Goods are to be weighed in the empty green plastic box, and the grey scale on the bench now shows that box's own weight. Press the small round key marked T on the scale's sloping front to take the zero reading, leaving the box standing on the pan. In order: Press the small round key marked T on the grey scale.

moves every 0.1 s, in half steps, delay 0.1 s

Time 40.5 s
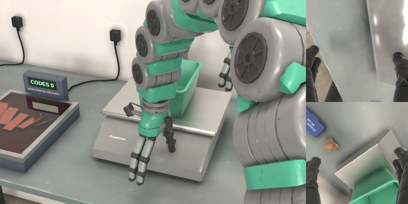C529 R558609479500600500419500442126t500425646i512574647m488574647e598513437 L503651450500600501556499583126t500575646i512426647m488426647e525539408

L491450476t500501500
L490438473
L490432473
L490430473t500499500
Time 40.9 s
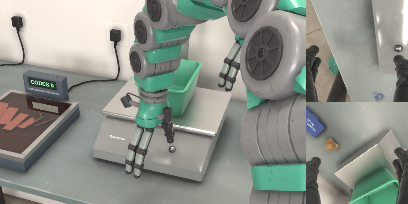C529 R558609479500600500419500442126t500425646i512574647m488574647e598513438 L501640445500600500556500583126t500576645i512426647m488426647e526530401

L491426476
L492424480
L492430480
L493438485
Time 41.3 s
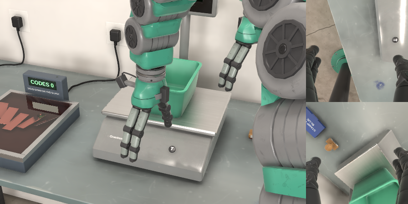C529 R558609479500600500419500442126t500425646i512574647m488574647e598513438 L499625440499600500556500583126t500575645i512426647m488426647e528521393

L496448488
L498464493
L499478497
L500490500
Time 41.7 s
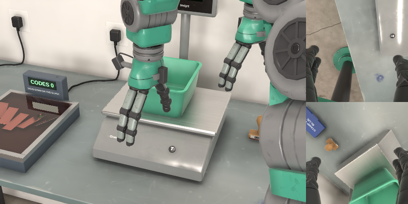C529 R558609479500600500419500442126t500425646i512574647m488574647e598513437 L498615438499600500556500583126t500575645i512426647m488426647e528516390

L500496500
hold
hold
hold
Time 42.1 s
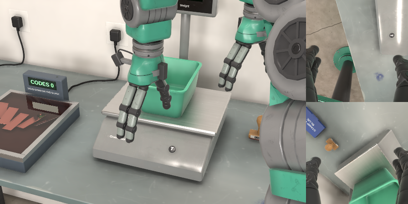C529 R558609479500600500419500442126t500425646i512574647m488574647e598513437 L498614438500600500556500583126t500575645i512426647m488426647e528516390

hold
hold
hold
hold
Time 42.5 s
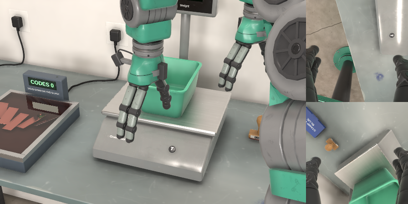C529 R558609479500600500419500442126t500425646i512574647m488574647e598513437 L498614438500600500556500583126t500575645i512426647m488426647e528516390

hold
hold
hold
hold
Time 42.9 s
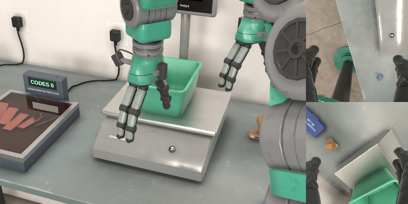C529 R558609479500600500419500442126t500425646i512574647m488574647e598513437 L498614438500600500556500583126t500575645i512426647m488426647e528516390

done
